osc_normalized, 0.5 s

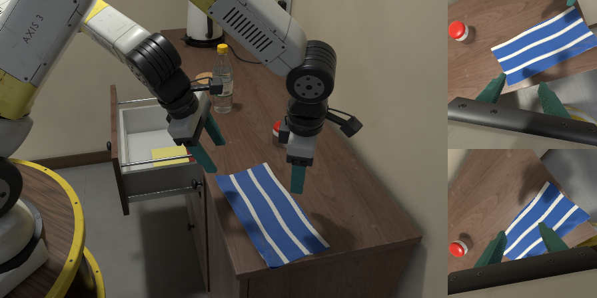R 524 -506 360, 22 5 -97, -94 -27 -23, 65. L 488 -322 361, 34 -25 -91, -92 -28 -27, 65. Camera -87 -698 884, 68 42 -60, 52 -85 0

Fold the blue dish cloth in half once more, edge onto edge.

[0.185, 0.086, 0.036, 0.043, 0.251, 0.510, -0.18, -0.021, -0.215, 0.035, -0.035, 0.238, 0.487, -0.19]
